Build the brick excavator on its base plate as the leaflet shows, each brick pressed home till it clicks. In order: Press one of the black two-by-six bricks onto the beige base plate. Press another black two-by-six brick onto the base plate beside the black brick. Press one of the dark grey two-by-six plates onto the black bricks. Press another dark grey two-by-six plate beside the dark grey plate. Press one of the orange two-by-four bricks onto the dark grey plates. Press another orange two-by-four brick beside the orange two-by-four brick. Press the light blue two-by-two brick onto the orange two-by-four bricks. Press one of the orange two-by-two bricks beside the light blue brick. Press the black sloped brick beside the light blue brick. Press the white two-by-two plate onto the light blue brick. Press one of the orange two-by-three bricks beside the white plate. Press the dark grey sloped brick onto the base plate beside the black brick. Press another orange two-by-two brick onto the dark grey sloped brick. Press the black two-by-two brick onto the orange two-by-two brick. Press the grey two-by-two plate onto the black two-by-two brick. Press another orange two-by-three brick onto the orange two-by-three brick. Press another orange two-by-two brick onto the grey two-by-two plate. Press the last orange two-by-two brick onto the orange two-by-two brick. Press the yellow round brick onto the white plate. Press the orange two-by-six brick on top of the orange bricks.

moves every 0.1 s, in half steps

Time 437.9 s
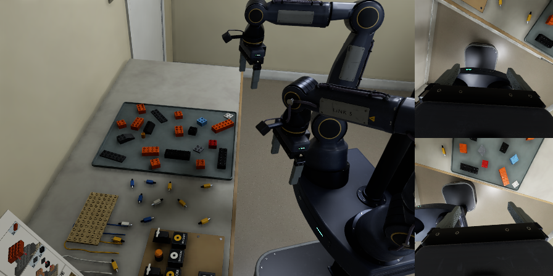C540 R544649510500600500475500597110e621587499 L561662416500600500475500597110e617586364

R503498500 L501498498
R501500498
R500504497 L503500500
R498512493500498500500
R495522488500494500496
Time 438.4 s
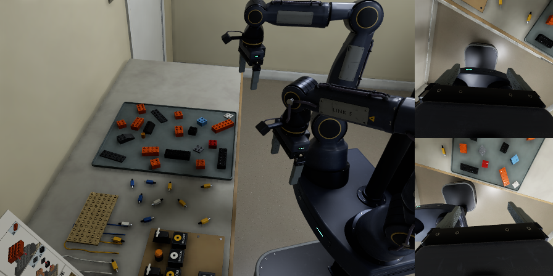C540 R543650510501600500475500597110e621587499 L561662416500600500475500597110e617586364

R491534482500484500500
R488542480500476500489
R484548479500470500500
R484552476502468501490
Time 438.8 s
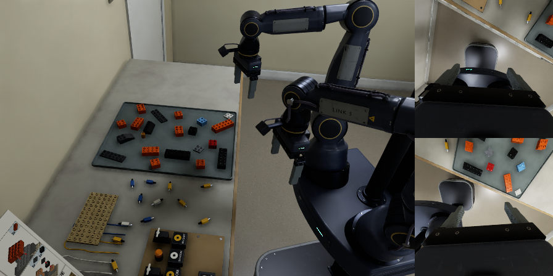C540 R540659506501600500460500591095e617587501 L561662416500600500475500597110e617586364

R482554472500466503500
R482554472499464502489
R480552473500464500500
R480552473500466500489
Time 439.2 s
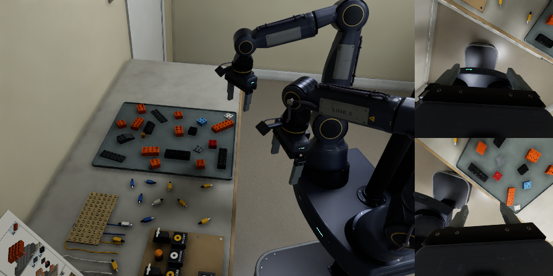C540 R536670501500600500440500580074e610587502 L561662416500600500475500597110e617586364

R482554472500466500500
R483556473499464502490
R483556473499464502500
R485552472502466501495
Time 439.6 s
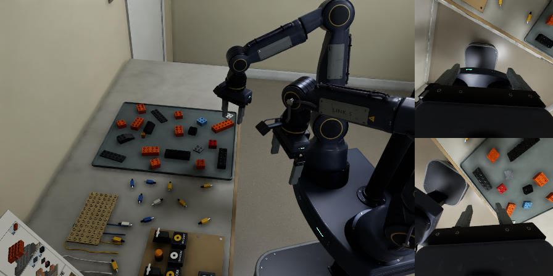C540 R532683495500600500419500559053e601588504 L561662416500600500475500597110e617586364

R485552472502466501500
R482554475500464500500
R484556476499464502500
R487558479499466502500
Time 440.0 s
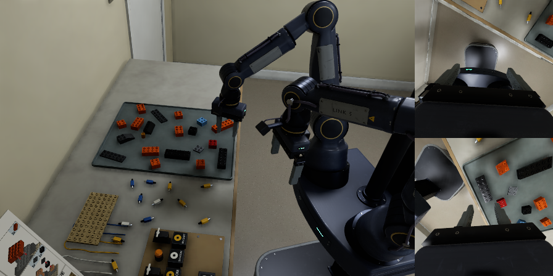C540 R528694490501600501408500539048e589591505 L561662416500600500475500597110e617586364

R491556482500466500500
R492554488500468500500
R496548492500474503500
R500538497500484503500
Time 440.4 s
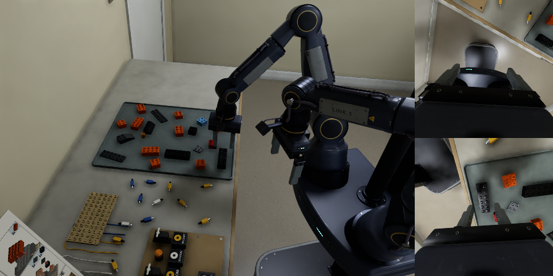C540 R526707487500600500401500514048e579595505 L561662416500600500475500597110e617586364

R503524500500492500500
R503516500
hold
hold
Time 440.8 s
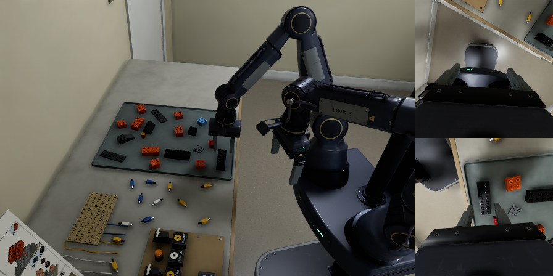C540 R526711487500600500401500510048e576596505 L561662416500600500475500597110e617586364

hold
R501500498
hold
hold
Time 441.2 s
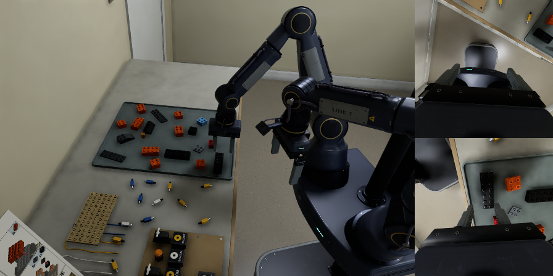C540 R526711487500600500401500510048e576596505 L561662416500600500475500597110e617586364

R499500494
R496504489
R493506486502502501500
R490510481
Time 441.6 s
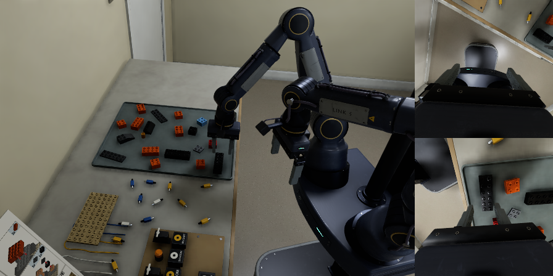C540 R525712485500600500401500511048e574597505 L561662416500600500475500597110e617586364

R489516473
R491524477
R494530485
R499532492
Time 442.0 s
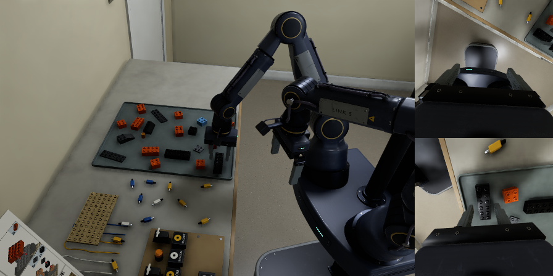C540 R522718481500600501401500511048e568599503 L561662416500600500475500597110e617586364

R503528497
R503520500
R502512501
hold
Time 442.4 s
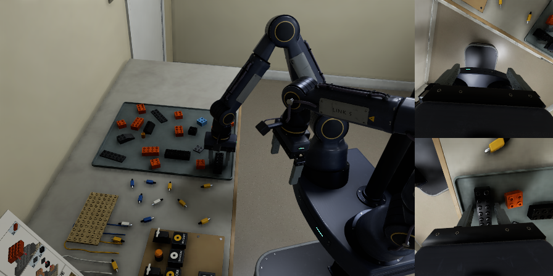C540 R522722480500600501401500511048e564602503 L561662416500600500475500597110e617586364

hold
R501498498
hold
hold
R504498498
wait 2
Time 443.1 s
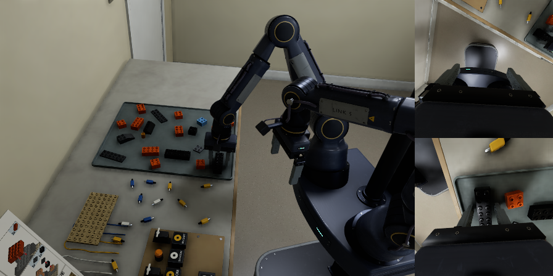C540 R522723480500600501401500511048e564602503 L561662416500600500475500597110e617586364

R501498498500500500460
R501498498500500500460
R501498498500500500460
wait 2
R503498500499500502465
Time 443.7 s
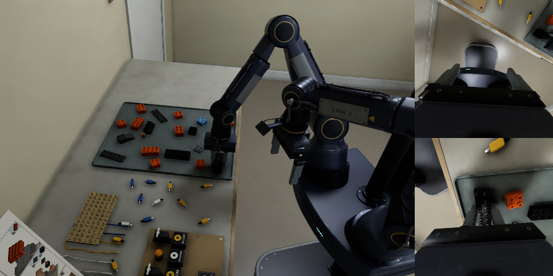C540 R522722480500600501401500511030e564602502 L561662416500600500475500597110e617586364

hold
hold
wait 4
R501494498
R501486498
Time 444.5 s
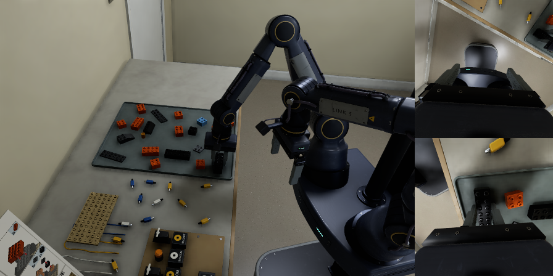C540 R522722480499600500401499511030e565601503 L561662416500600500475500597110e617586364

R503474500
R503464500
R503450500
R503440500
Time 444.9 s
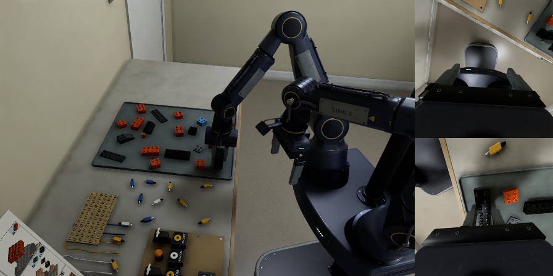C540 R522715480499600500401499511030e570598503 L561662416500600500475500597110e617586364

R503434500
R503434500
R501444498
R500456497
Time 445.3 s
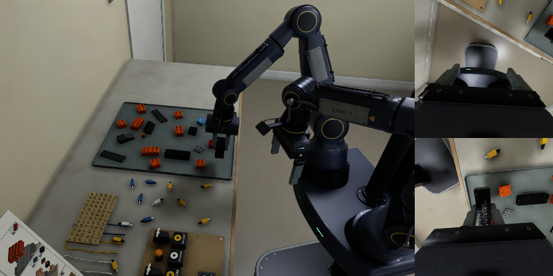C540 R523702480499600500401499511030e579594504 L561662416500600500475500597110e617586364

R501470498
R503480497
hold
hold
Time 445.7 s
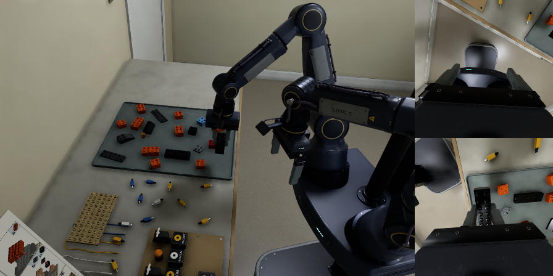C540 R522698480499600500401499511030e582593504 L561662416500600500475500597110e617586364

hold
R502498501 B500500502
B499498508
B498496516
